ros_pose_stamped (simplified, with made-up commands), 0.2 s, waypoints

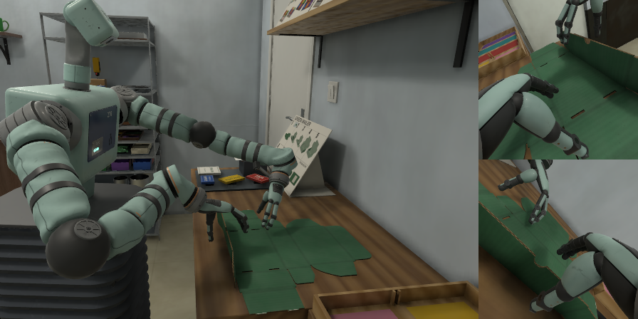R 462 -132 868, 25 5 -97, 95 17 26, 77, tips 13 -6 104, 17 83 105, 4 85 105. L 563 22 839, -42 -6 -91, -14 99 0, 81, tips 13 10 103, 18 -88 105, 3 -90 105. Camera 490 -896 1276, 0 96 -27, 100 1 2
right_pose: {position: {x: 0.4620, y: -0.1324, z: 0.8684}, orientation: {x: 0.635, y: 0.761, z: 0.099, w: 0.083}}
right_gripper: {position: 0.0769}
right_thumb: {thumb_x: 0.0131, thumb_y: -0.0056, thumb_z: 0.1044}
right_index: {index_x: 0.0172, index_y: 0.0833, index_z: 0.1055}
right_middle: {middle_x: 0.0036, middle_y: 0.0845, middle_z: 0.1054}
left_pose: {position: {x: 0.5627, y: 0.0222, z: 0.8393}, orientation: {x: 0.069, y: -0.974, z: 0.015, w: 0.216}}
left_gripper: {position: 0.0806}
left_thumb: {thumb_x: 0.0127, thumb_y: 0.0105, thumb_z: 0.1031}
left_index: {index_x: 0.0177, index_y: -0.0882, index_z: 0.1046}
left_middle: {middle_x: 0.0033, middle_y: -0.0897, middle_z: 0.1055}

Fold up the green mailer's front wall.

right_pose: {position: {x: 0.4622, y: -0.1312, z: 0.8524}, orientation: {x: 0.636, y: 0.761, z: 0.097, w: 0.081}}
right_gripper: {position: 0.0413}
right_thumb: {thumb_x: 0.0132, thumb_y: 0.0143, thumb_z: 0.1047}
right_index: {index_x: 0.0174, index_y: 0.0650, index_z: 0.1056}
right_middle: {middle_x: 0.0036, middle_y: 0.0652, middle_z: 0.1054}
left_pose: {position: {x: 0.5627, y: 0.0220, z: 0.8396}, orientation: {x: 0.070, y: -0.974, z: 0.013, w: 0.214}}
left_thumb: {thumb_x: 0.0127, thumb_y: 0.0104, thumb_z: 0.1028}
left_index: {index_x: 0.0178, index_y: -0.0897, index_z: 0.1044}
left_middle: {middle_x: 0.0030, middle_y: -0.0892, middle_z: 0.1058}
